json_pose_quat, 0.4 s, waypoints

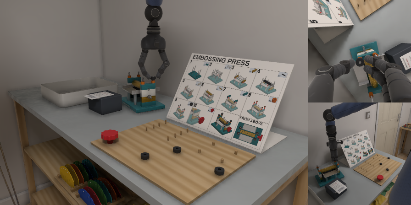R 812 -51 166, 0 0 -100, -87 50 0, 24, tips 0 -24 176, 15 23 178, -15 22 178. Base. Camera 107 -975 389, 58 76 -29, 79 -61 0
{"arm": {"position": [0.812, -0.051, 0.166], "rotation": [0.001, 0.502, -0.865, -0.002], "gripper": 0.024, "thumb": [0.000, -0.024, 0.176], "index": [0.015, 0.023, 0.178], "middle": [-0.015, 0.022, 0.178]}, "base": [0.000, 0.000, 0.000]}

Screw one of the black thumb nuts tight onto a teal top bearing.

{"arm": {"position": [0.813, -0.050, 0.167], "rotation": [-0.003, 0.799, -0.602, 0.000], "index": [0.015, 0.022, 0.178], "middle": [-0.015, 0.023, 0.178]}}
